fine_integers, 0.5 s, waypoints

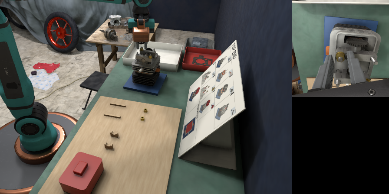R 620 96 960, 0 0 -100, 99 -10 0, 24. Camera 543 -861 1442, 8 77 -63, 100 -10 0
61980,9594,95976,-23312,-21031,23,2439

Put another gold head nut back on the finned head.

61484,4617,99976,-21437,-22988,-14,3039
